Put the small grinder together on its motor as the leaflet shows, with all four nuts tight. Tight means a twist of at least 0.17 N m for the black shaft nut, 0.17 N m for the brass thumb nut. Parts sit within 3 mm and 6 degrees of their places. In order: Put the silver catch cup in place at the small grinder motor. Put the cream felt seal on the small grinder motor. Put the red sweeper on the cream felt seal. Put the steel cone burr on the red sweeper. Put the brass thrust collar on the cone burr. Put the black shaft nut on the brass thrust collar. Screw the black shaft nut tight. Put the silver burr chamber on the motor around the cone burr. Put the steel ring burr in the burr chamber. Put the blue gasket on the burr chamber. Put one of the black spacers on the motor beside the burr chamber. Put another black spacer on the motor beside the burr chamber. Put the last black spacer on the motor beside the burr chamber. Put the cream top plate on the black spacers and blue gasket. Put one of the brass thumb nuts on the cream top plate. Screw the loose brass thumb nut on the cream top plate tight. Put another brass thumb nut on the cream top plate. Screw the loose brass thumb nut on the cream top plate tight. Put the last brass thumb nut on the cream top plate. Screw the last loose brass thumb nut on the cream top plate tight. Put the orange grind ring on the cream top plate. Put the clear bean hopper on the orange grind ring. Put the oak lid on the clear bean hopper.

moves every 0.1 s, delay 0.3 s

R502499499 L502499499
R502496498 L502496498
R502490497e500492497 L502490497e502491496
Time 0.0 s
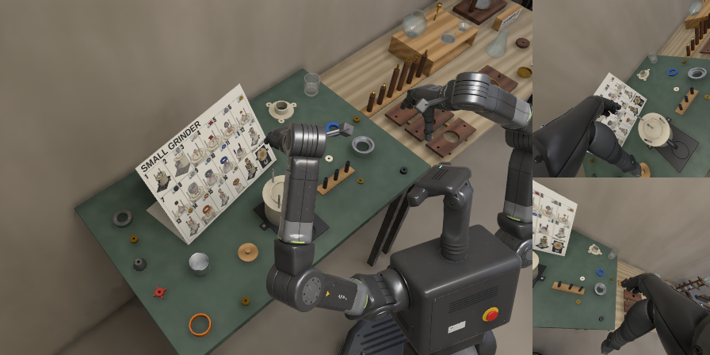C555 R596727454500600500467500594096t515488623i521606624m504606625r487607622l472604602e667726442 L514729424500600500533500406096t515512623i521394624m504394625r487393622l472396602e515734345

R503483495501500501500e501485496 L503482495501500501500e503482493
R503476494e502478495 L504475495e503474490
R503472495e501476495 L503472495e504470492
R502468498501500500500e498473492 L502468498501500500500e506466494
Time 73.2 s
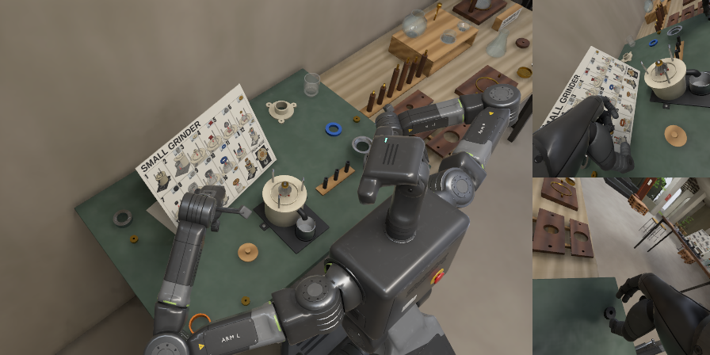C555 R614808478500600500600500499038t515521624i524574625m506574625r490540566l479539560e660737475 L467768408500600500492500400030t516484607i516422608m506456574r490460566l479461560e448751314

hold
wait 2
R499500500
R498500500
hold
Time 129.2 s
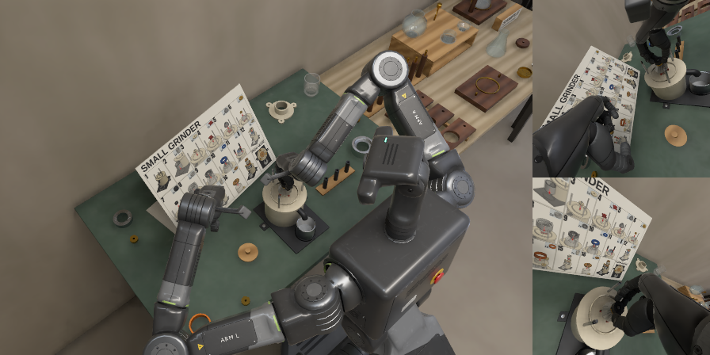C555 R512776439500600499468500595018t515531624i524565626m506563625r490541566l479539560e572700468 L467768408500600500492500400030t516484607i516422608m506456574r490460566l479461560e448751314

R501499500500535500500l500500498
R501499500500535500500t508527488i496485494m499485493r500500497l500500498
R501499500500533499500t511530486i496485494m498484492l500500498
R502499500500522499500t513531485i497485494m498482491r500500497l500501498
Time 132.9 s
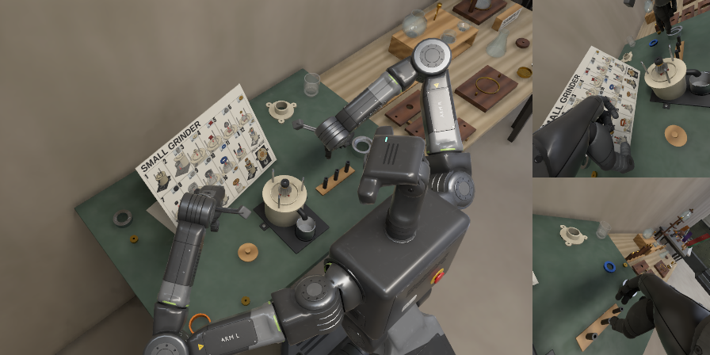C555 R548782472500600499539501592030t515524625i523570626m506569625r490539565l478539559e603701480 L467768408500600500492500400030t516484607i516422608m506456574r490460566l479461560e448751314

R543521538500489500500e578561500
R543520538501490500500e573554488
R541521536501491500500e565547480 Le500503502
R530524526501493500500e543534483
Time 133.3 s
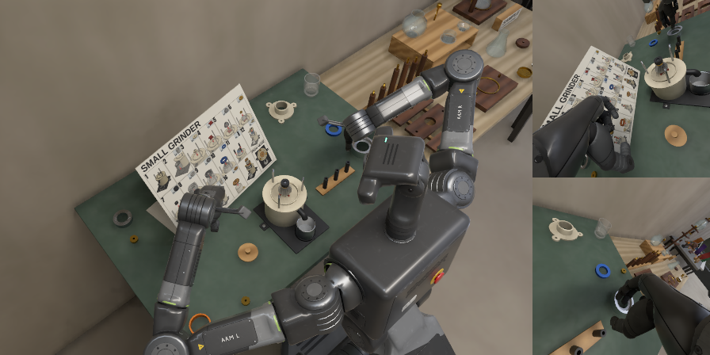C555 R567791489500600499522501597030t515525625i523570626m506569625r490540566l478539559e630716485 L467768408500600500492500400030t516484607i516422608m506456574r490460566l479461560e448751314

R517524515501496500500e523522488 Le500498498
R506519506501498500500e506512497
R501510502e502508499
hold
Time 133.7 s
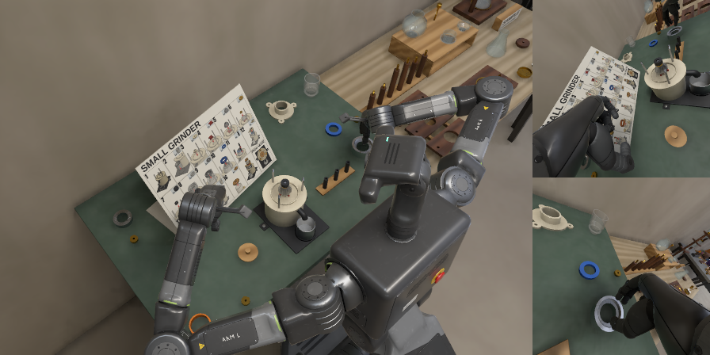C555 R580800501500600499511501599030t515525625i523570626m506569625r490540566l478539559e654734479 L467768408500600500492500400030t516484607i516422608m506456574r490460566l479461560e448751314

hold
hold
hold
hold
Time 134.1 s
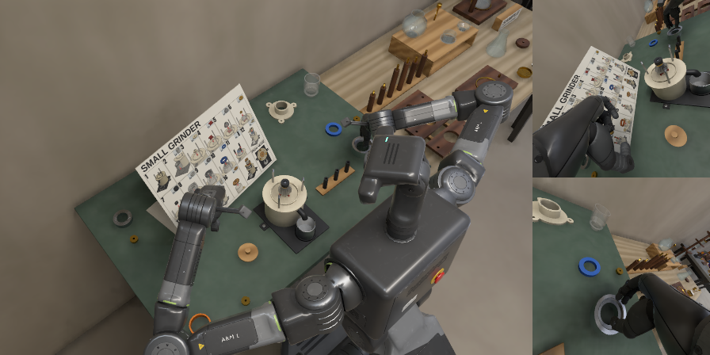C555 R581804502500600500510500599030t515525625i523570626m506569625r490540566l478539559e656738478 L467768408500600500492500400030t516484607i516422608m506456574r490460566l479461560e448751314

hold
hold
R499500499
R498500499
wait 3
Rt500495500i500505500m500505500
R500501499t500489500i500510500m500511500
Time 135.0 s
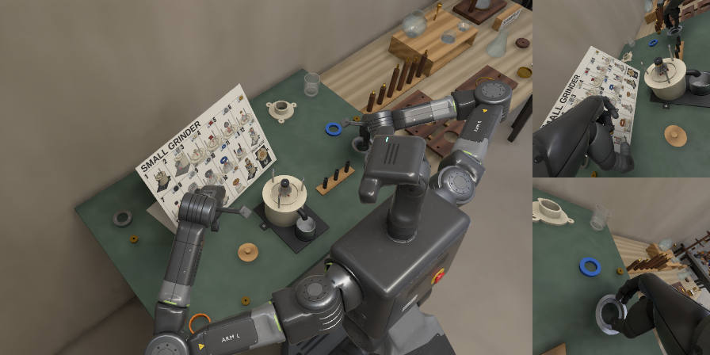C555 R581805502500600500510500599030t515525625i523570626m506569625r490540566l478539559e655737479 L467768408500600500492500400030t516484607i516422608m506456574r490460566l479461560e448751314

R500502499t500484500i500515500m500515500
R500503500t500482500i500517500m500517500
R500502500t500482500i500518500m500518500
R500502500t500484500i500515500m500516500
hold
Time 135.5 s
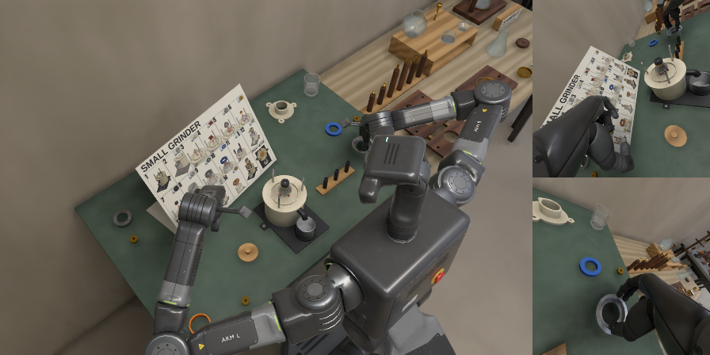C555 R581805502500600500510500599050t515515625i523579626m506579625r490540566l478539559e655738479 L467768408500600500492500400030t516484607i516422608m506456574r490460566l479461560e448751314

R500501499
R500501499
R500503499
R500508500
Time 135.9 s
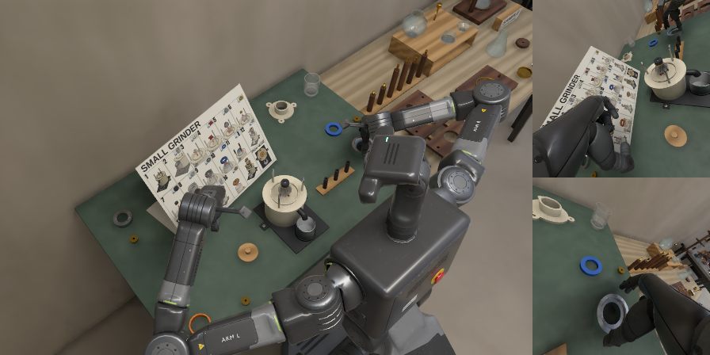C555 R581806502500600500510500599091t514494625i524600626m506599625r490540566l478539559e655738479 L467768408500600500492500400030t516484607i516422608m506456574r490460566l479461560e448751314

R500514500
R500515500
R501511500
R501506500
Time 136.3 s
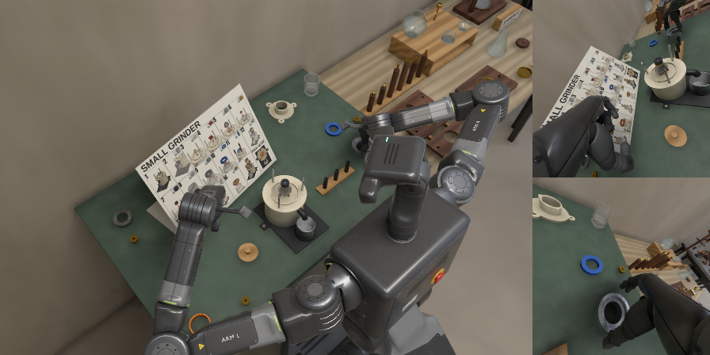C555 R581807502500600500510500599092t515493625i524600626m506600625r490540566l478539559e654738479 L467768408500600500492500400030t516484607i516422608m506456574r490460566l479461560e448751314

hold
R500500499
hold
hold
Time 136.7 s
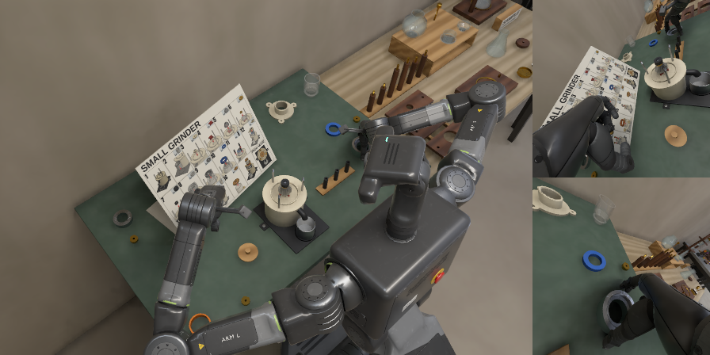C555 R581813502500600500510500599092t515493625i524600626m506600625r490540566l478539559e653739480 L467768408500600500492500400030t516484607i516422608m506456574r490460566l479461560e448751314

hold
Rt500503500i500497500m500495500
hold
Rt500503499i500497499m500495500
Rt500503499i500498499m500495500
Rt500504500i500497500m500495500
Rt500506500i500495500m500495500
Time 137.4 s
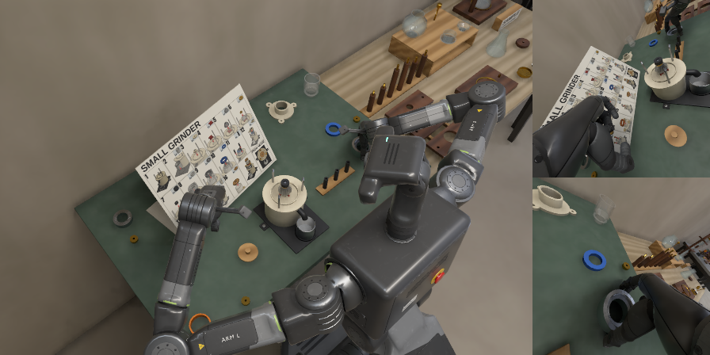C555 R581813502500600500510500599086t515496625i523597626m506597625r490540566l478539559e653739480 L467768408500600500492500400030t516484607i516422608m506456574r490460566l479461560e448751314

Rt500506500i500495500m500495500
Rt500501500i500496500m500495500
Ri500495500m500499500
Ri500495500
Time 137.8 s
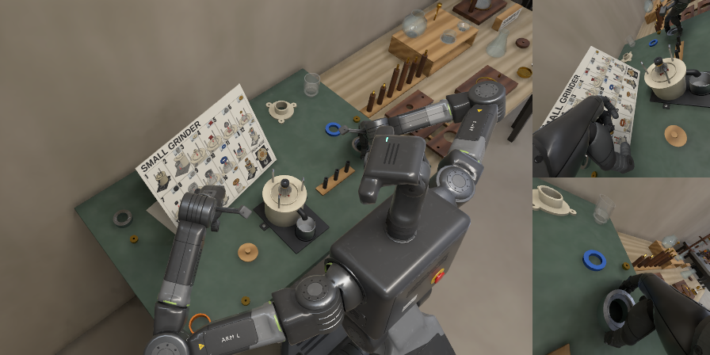C555 R581813502500600500510500599077t515500624i523593626m506591625r490540566l478539559e653739480 L467768408500600500492500400030t516484607i516422608m506456574r490460566l479461560e448751314

Ri500495500m500501500
Rt500506501i500499500m500498500
Rt501513500i500497500m500495499r500500498l501500498
Rt501520500i500493500m500491499r500500497
Rt501519500i499492500l501500497
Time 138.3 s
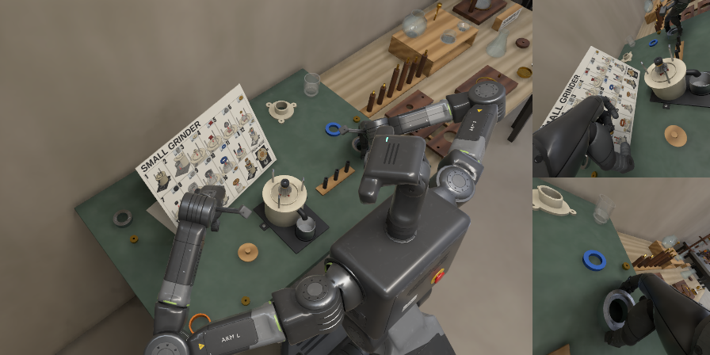C555 R581813502500600500510500599073t515500624i524587625m506589625r490540566l478539559e653739480 L467768408500600500492500400030t516484607i516422608m506456574r490460566l479461560e448751314

R500498500t501518500i499489500m500490499r500500497
R498490498500498500500r500500497l501500498
R494480494500496500500l500500498
R484470485500491500500t501519499i499490500r500500497l500500498
R475465477500486500500
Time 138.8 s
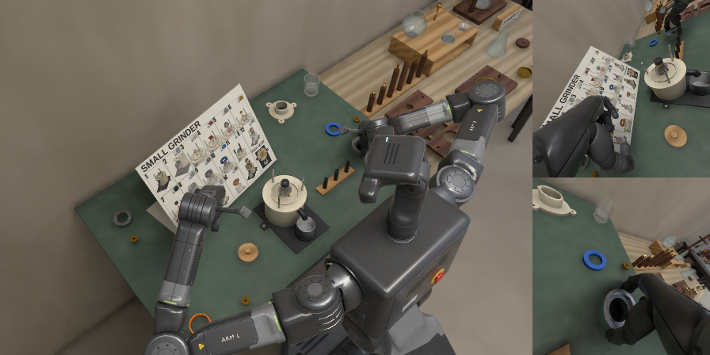C555 R581813502500600500510500599070t515504625i524588625m506588625r490540563l479539557e653739480 L467768408500600500492500400030t516484607i516422608m506456574r490460566l479461560e448751314

R469463471500482500500r500501497l500501498
R467463469500481500500e480481509
R466466469500481500500e476479508
R466470469500480500500t500519500r499501499l500501498e474479508
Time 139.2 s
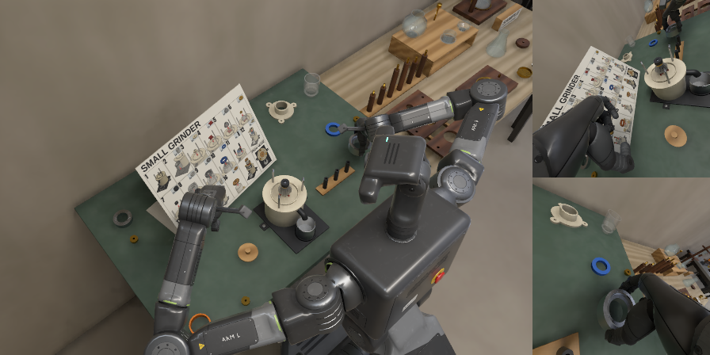C555 R575803497500600500499500600069t515503624i524587625m506588625r490540559l479539554e652737480 L467768408500600500492500400030t516484607i516422608m506456574r490460566l479461560e448751314

R466473469500480500500e474482508
R465473468500480500500e472478507
R466474468499480500500r500501499l500501499
R466474468499480500500
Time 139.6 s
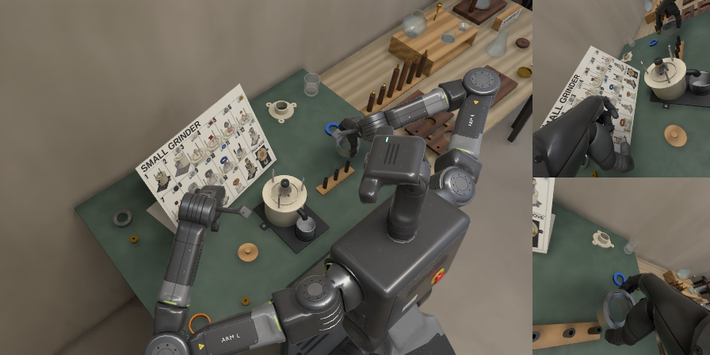C555 R564792487500600500477500597069t515503624i524587625m506588625r490541558l479540553e644729484 L467768408500600500492500400030t516484607i516422608m506456574r490460566l479461560e448751314

R466473469500480501500
R466473469500480501500
R466473468500480501500e470478498
R467474469499481500500
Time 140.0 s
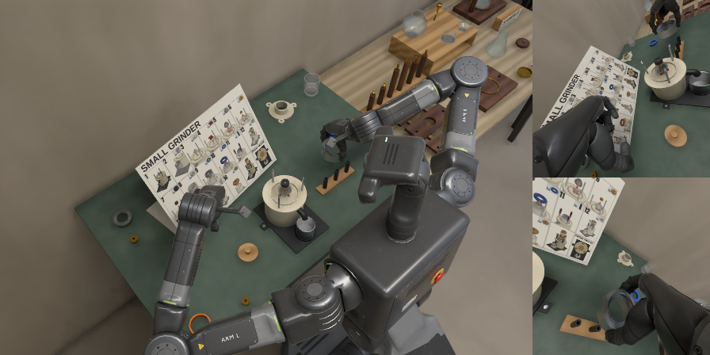C555 R550782475501600500452500588069t515503625i524587625m506588625r490542556l478542551e632721486 L467768408500600500492500400030t516484607i516422608m506456574r490460566l479461560e448751314

R467474468499481500500
R466475468500480501500
R467480469500480501500
R467486469500480501500
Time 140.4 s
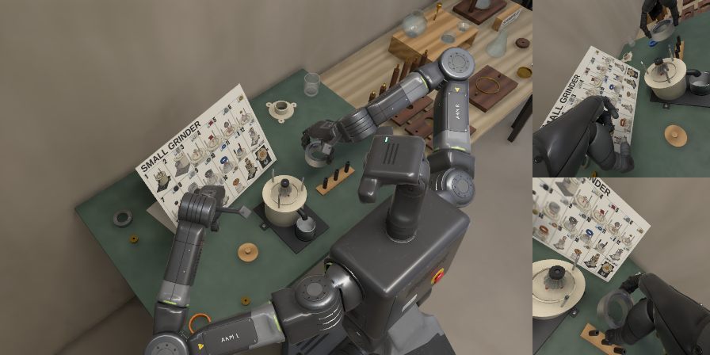C555 R535771461500600500428500569069t514503625i524587625m506588625r490542556l478542551e620713486 L467768408500600500492500400030t516484607i516422608m506456574r490460566l479461560e448751314

R467492469499481500500e468494496
R469498471499482500500e468497495
R477507478500486501500
R487516487500492501500
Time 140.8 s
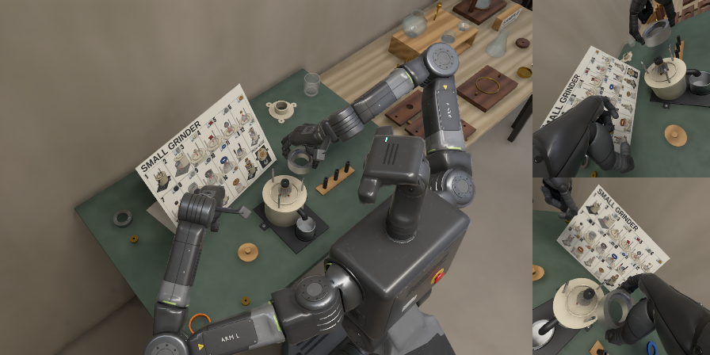C555 R521763449500600500412500548069t514503625i524587625m506588625r490542556l478542551e607709484 L467768408500600500492500400030t516484607i516422608m506456574r490460566l479461560e448751314

R496515495500496501500
R501508499
R502502500
Rt502519499r500501500
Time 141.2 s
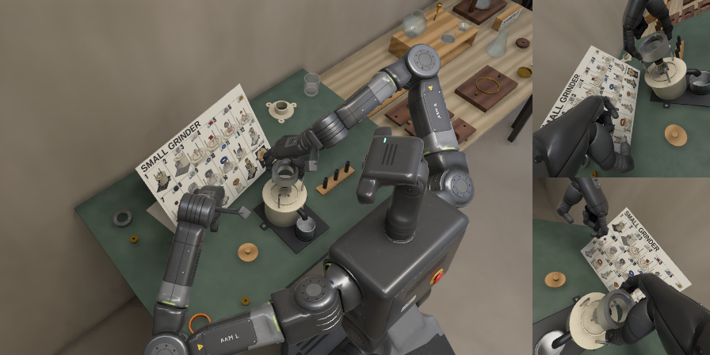C555 R511766440501600500405501530069t514503625i524587625m506588625r490542556l478542551e596709483 L466768407500600500492500400030t516484607i516422608m506456574r490460566l479461560e448751314

hold
hold
hold
hold
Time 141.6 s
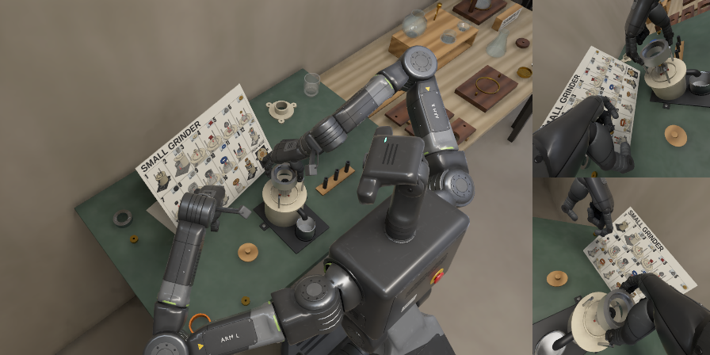C555 R511768440500600500404500528069t515503625i524587625m506588625r490542556l478542551e596711484 L467768408500600500492500400030t516484607i516422608m506456574r490460566l479461560e448751314

hold
R503498500
R504498500
hold
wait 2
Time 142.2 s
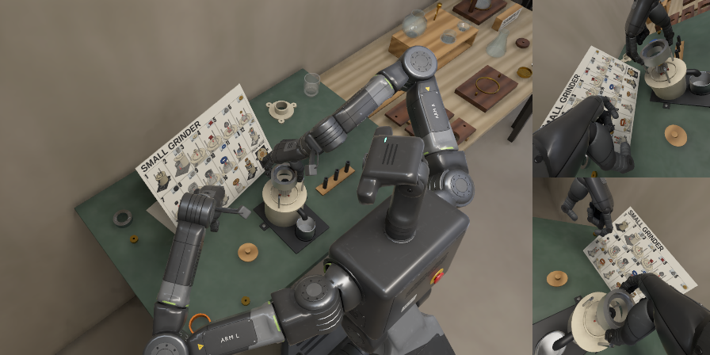C555 R511768440500600500404500529069t515503624i524587625m506588625r490543556l478542551e596711484 L467768408500600500492500400030t516484607i516422608m506456574r490460566l479461560e448751314

R502500500
R502502499
R503505499
R502506499
R502510500
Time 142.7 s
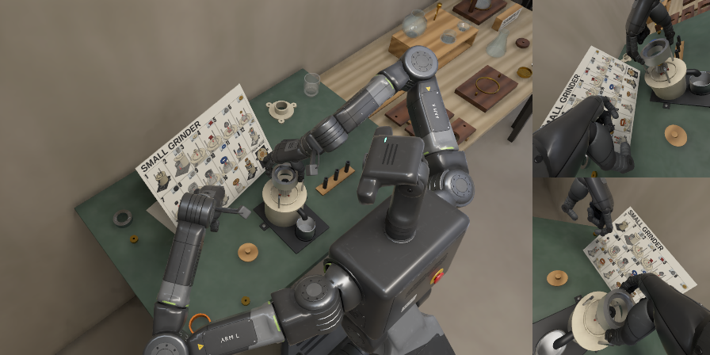C555 R511768440500600500404500529069t515503624i524587625m506588625r490543556l478542551e596711484 L467768408500600500492500400030t516484607i516422608m506456574r490460566l479461560e448751314

R502514500
R502518500
R501520500
R501522500
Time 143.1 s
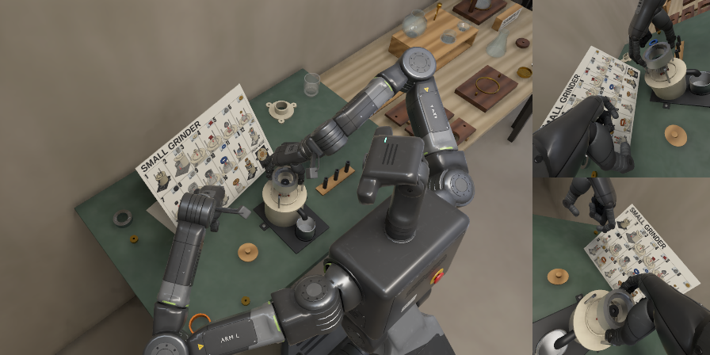C555 R512772440500600500404500529069t515503624i524587625m506588625r490543556l478542551e596712484 L467768408500600500492500400030t516484607i516422608m506456574r490460566l479461560e448751314

R502521499t500518500
R502517499e496508502
R502512500e497503500
R501506500e499502501
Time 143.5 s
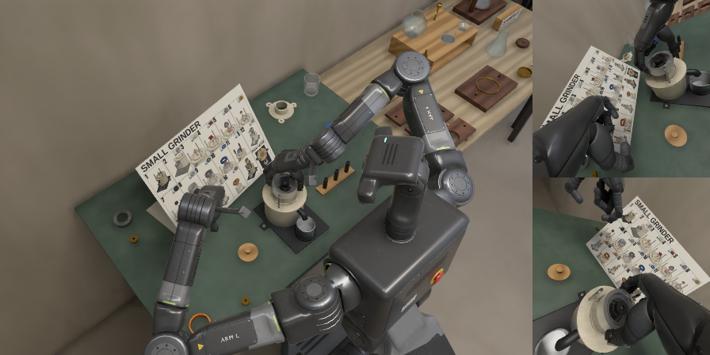C555 R512779440500600500404500529069t515503624i524587625m506588625r490543556l478542551e594717485 L467768408500600500492500400030t516484607i516422608m506456574r490460566l479461560e448751314

R501503500
hold
R502499500
hold
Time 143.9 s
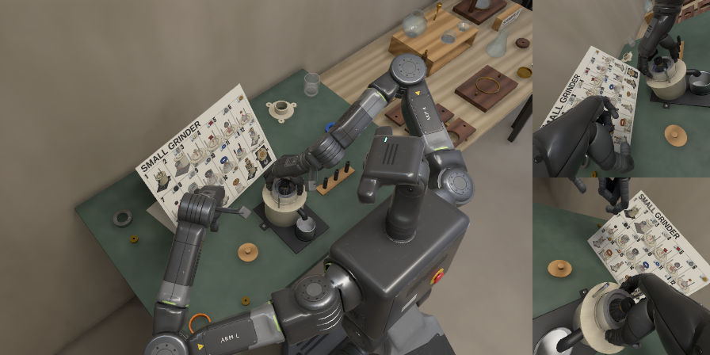C555 R512785440500600500404500528069t515503624i524587625m506587625r490543556l478542551e593719486 L467768408500600500492500400030t516484607i516422608m506456574r490460566l479461560e448751314

hold
Rt500514500i499493500m500493500
Rt500505500i500498500m500498500
Rt500499500i500501500m500501500
R501497500i500501500m500501500
R501488500t500498500i500502500m500501500
R501475500t500498500i500502500m500502500
R502462500t500494500i500506500m500507500r500499501l500499501
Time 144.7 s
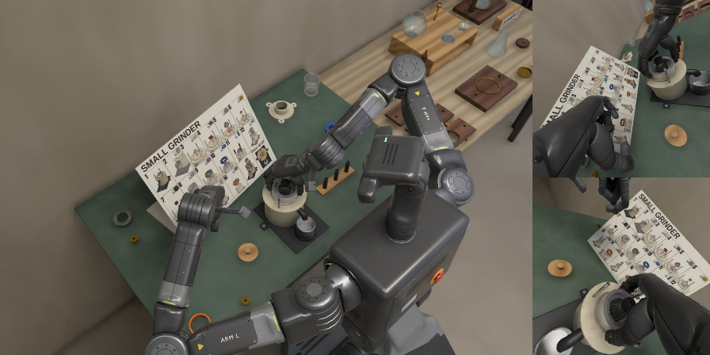C555 R512785440500600500404500529072t515502624i524589625m506589625r490543556l478542551e593720486 L467768408500600500492500400030t516484607i516422608m506456574r490460566l479461560e448751314

R502453500t500494500i500507500m500508500r500498504
R501447500t500497500r500499503l501498505
R501445500r500499507l501499503e511473490
R501451500r500499505l501499506e509476490
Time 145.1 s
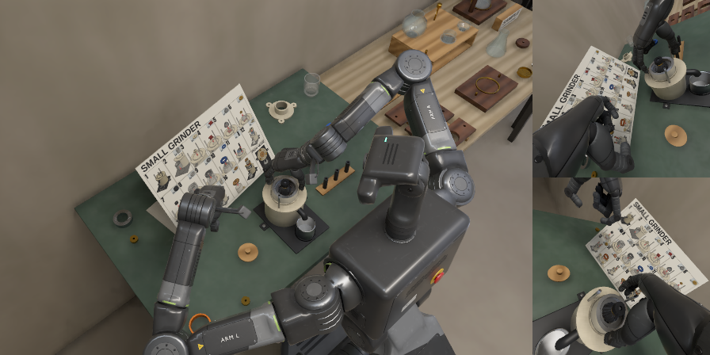C555 R512775440500600500404500528081t515497624i524593625m506594626r490542557l478542551e594715485 L467768408500600500492500400030t516484607i516422608m506456574r490460566l479461560e448751314

R502461500r500499505l500499504
R502476500l500499504
Rr500500502
hold
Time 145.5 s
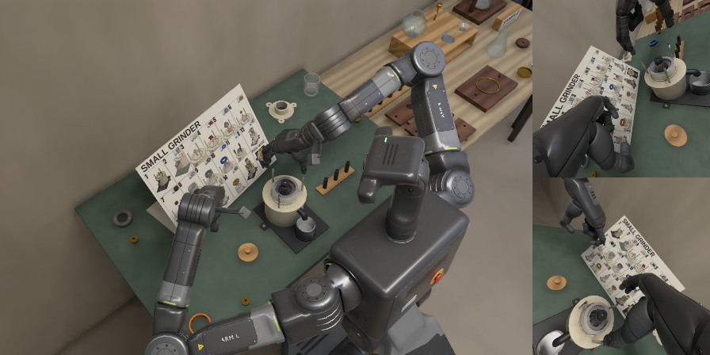C555 R512755440500600500404500529087t515496624i524597625m506597625r490540564l479540557e599705482 L467768408500600500492500400030t516484607i516422608m506456574r490460566l479461560e448751314

hold
hold
hold
R501500500
hold
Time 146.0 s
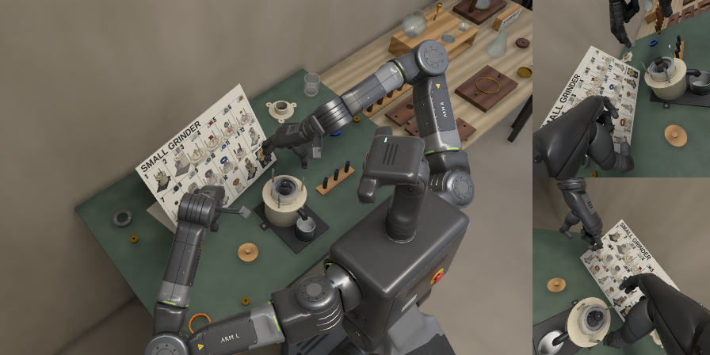C555 R512752440500600500404500529087t515496624i524597625m506597625r490540566l478539559e600703481 L467768408500600500492500400030t516484607i516422608m506456574r490460566l479461560e448751314

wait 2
R501502500e496510504 L501502500e500506501
R500510501e489531511 L501510501e498519505
R500520501499500499500e483551517 L501520501499500499500e497533508
R500526502e481558517 L501526501e496539509
R501526501e481555515 L501525501e496539508
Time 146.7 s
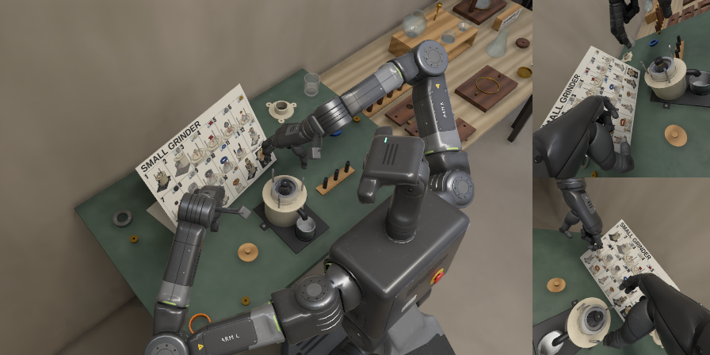C555 R512752440500600500404500529087t515496624i524597625m506597625r490540566l478539559e599704481 L467768408500600500492500400030t516484607i516422608m506456574r490460566l479461560e448751314

R502521500e482549512 L501521500e495536508
R503511498501500501500e484538508 L502511499501500501500e495528509
Re489523504 L503502498e497516506
R503498498
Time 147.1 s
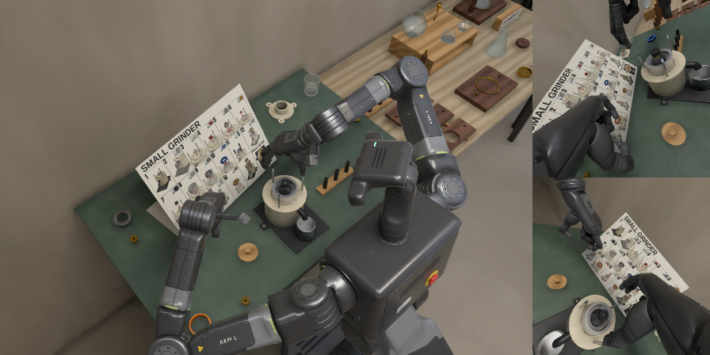C555 R511762440501600499404501529087t515496624i524597625m506597625r490540566l478539559e592725487 L466778408501600499492499400030t516484607i516422608m506456574r490460566l479461560e447765317

hold
L502500500
hold
hold
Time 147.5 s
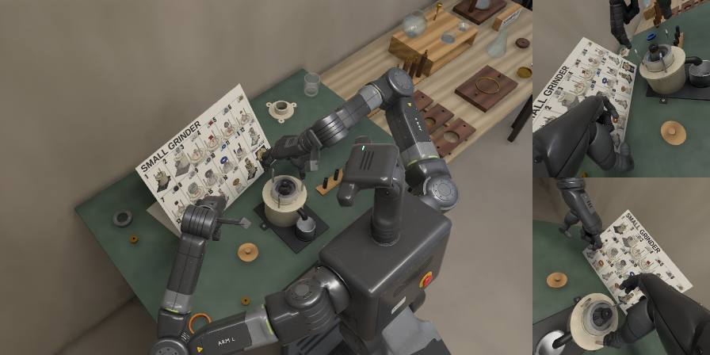C555 R511764440500600500404500529087t515496624i524597625m506597625r490540566l478539559e588735490 L466781408500600500492500400030t516484607i516422608m506456574r490460566l479461560e446772319

Lt501501503i500498504m500500503
Lt502507510i501491512m499497518
Lt502516515i503481516m498481539
Lt497524513i507477512m500449546
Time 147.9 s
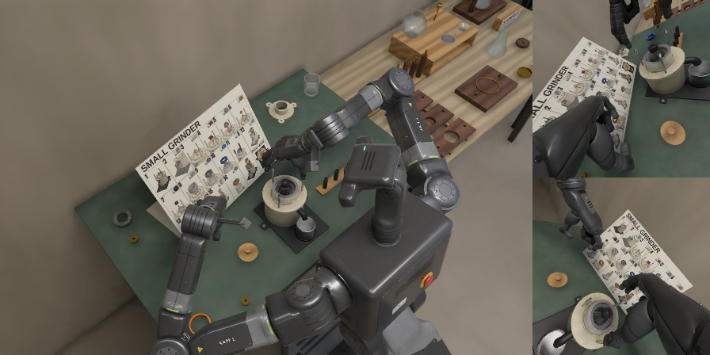C555 R512764440500600500404500529087t515496624i524597625m506597625r490540566l478539559e588735490 L467781408500600500492500400030t516484607i516422608m506456574r490460566l479461560e446772320

Lt499520506i505487505m501446532
Lt499512501i505497501m502463512
Lt500505499i502498499m501480500
hold
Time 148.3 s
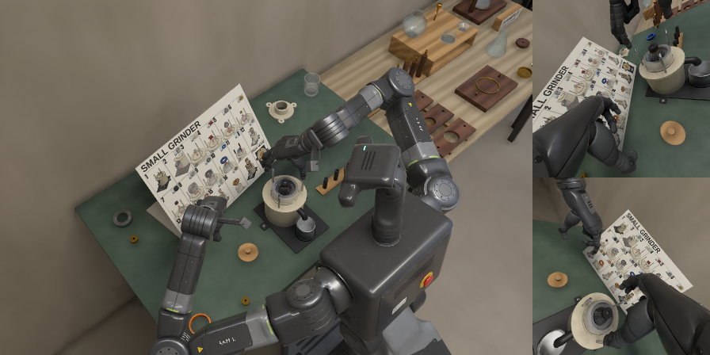C555 R512764440500600500404500529087t515496624i524597625m506597625r490540566l478539559e588735490 L467781408500600500492500400065t517500623i519401624m504438614r490460566l479461560e446772320

L500499499t499498500i501497499m500501499
R504500503 L489500496500499500500t499492501i501504500m500511500
R509500507 L473500492500497500500t500488501i501509500m500513500
R514500512500501500500 L457501488500495500500t500492501m500506500
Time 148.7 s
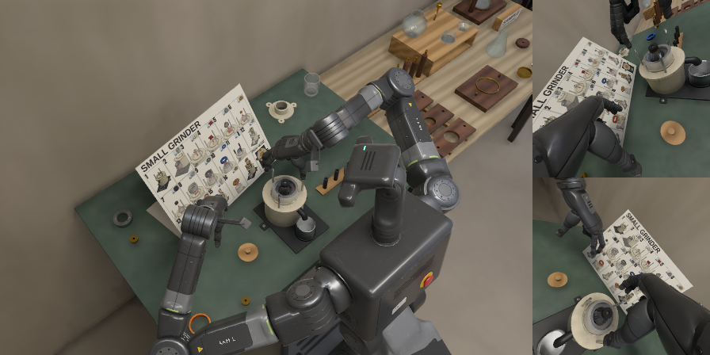C555 R512764440500600500404500529087t515496624i524597625m506597625r490540566l478539559e588735490 L467781408500600500492500400096t516512623i523399626m506398626r490460566l479461560e446772320

R517500516 L447501487500494501500t500494500m500504500
R520501519500501500500 L441502489500494501500t500496500i500494499m500503500
R521502521 L439502495500494501500t500483501i499501501m500509500r500500498l500499498
R522502521500501500500 L439502500500493500500t500498500i500503499m500500501r500499500l500500499
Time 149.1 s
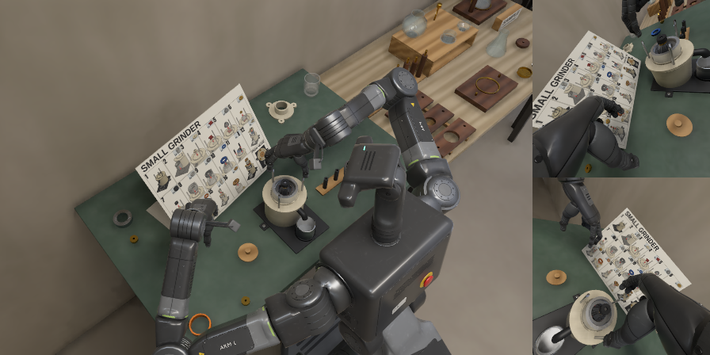C555 R514765442500600500404500529087t515496624i524597625m506597625r490540566l478539559e591736491 L457781405501600500495500400079t515501624i524408627m506407625r490460566l479461560e447771314

R522502521 L439503504500493500500t500489500i500507500m500504500r500500499l500500499
R522501521500501500500 L442507511500493501500t500507499i500501499m500496500r500500501l500500501
R522501521 L446512520500493501500
R522501521500501500500 L450517527499494501500
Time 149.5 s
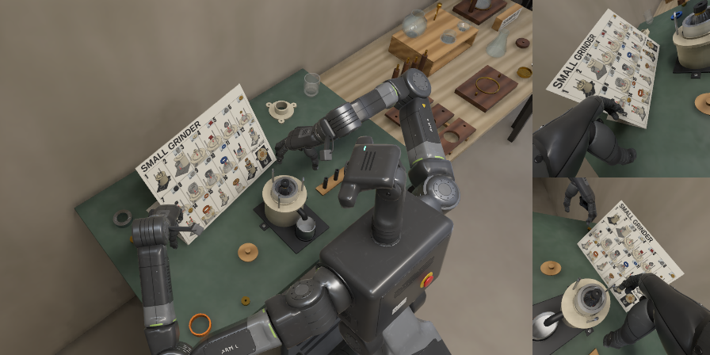C555 R521765449500600500405500530087t515496624i524597625m506597625r490540566l478539559e603739493 L436782402500600500502500400067t515492625i523406626m506413625r490460565l479461559e448771313

R523502522 L452520531500494501500t500503500
R523502522500501500500 L455522535500494502500
R522501521 L458522539500493502500
R522501520500501500500 L462520542500494502500
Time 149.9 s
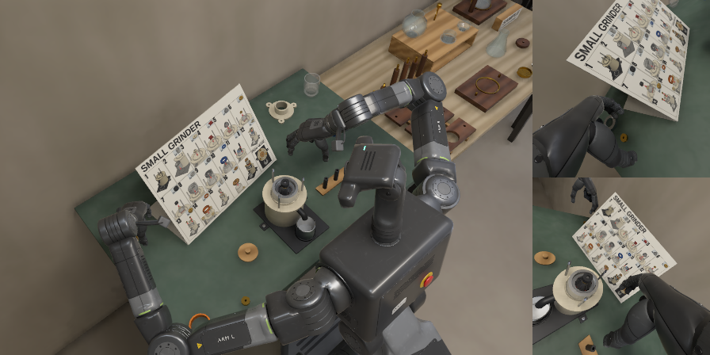C555 R530766458500600500405500531087t515496624i524597625m506597625r490540566l478539559e615743494 L411787409501600500513500401072t515496624i523409625m506410625r490460566l479461560e445774325

R522501521 L464520543500494501500
R523502521500501500500 L474522535500496502500
R522501521e531504490 L485525522500497502500
R521501519500501500500 L494520510
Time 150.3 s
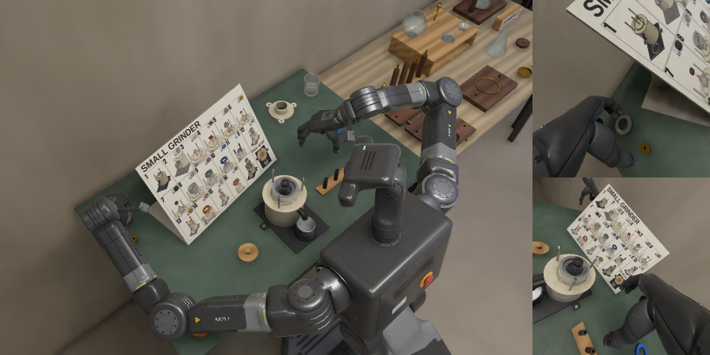C555 R538767466500600500405500532087t515496624i524597625m506597625r490540566l478539559e627747492 L394796423501600500521500402073t515497624i523409625m506409625r490460566l479461560e444775345

R518500516 L499510503
R515501513
R511501511 L501500500
R507500507
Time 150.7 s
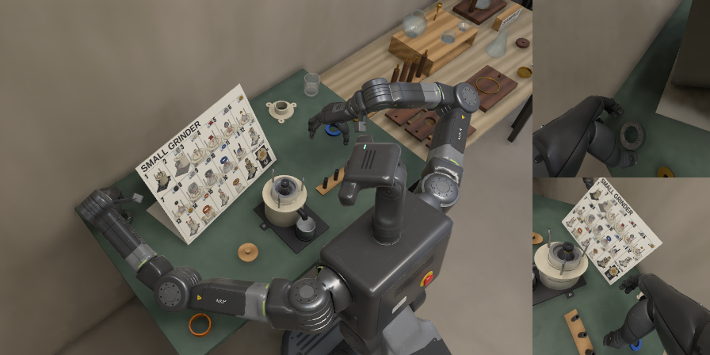C555 R546768475500600499406500533087t515496624i524597625m506597625r490540566l478539559e639749489 L386805433501600499525499403073t515497624i523409625m506409625r490460566l479461560e445773358

hold
hold
hold
hold
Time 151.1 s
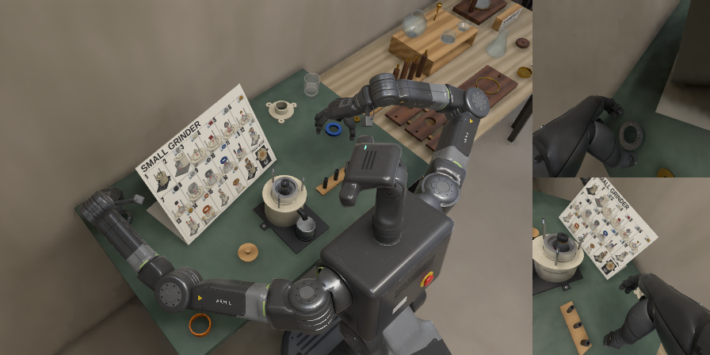C555 R551769479500600499406500534087t515496624i524597625m506597625r490540566l478539559e645751486 L386807433500600500525500403073t515497624i523409625m506409625r490460566l479461560e445774358

hold
R500498498
hold
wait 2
L501507499
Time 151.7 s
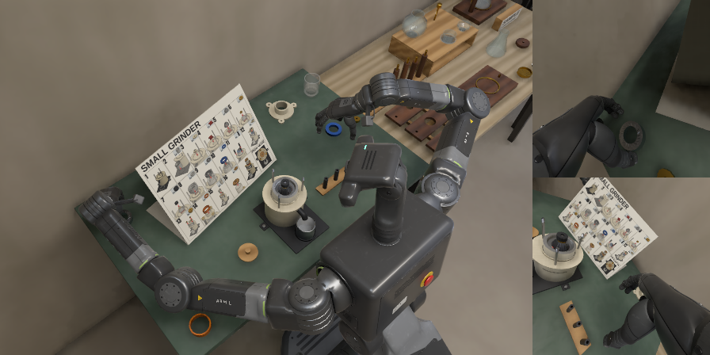C555 R551769479500600499406500534087t515496624i524597625m506597625r490540566l478539559e645751486 L386807433500600500525500403073t515497624i523409625m506409625r490460566l479461560e445774358

L500515499
L500518499
L500514499
L501507499
